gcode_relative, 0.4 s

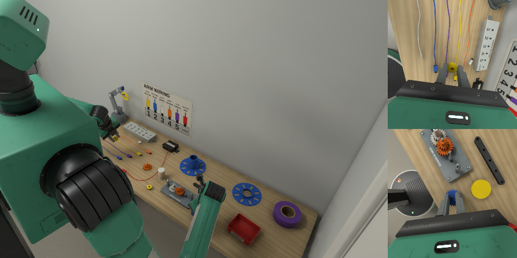R 490 -179 50, 10 40 -91, 97 -23 0, 16. L 479 399 109, 38 14 -92, 92 -1 38, 25. Base. Camera -59 -610 970, 61 53 -59, 68 -73 5

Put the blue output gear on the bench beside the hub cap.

T1 G91 G1 X-1.2 Y-3.0 Z-20.4 A0.0 B0.0 C0.0 S6.5
T2 G91 G1 X0.0 Y0.0 Z0.0 A0.0 B0.0 C0.0 S12.2
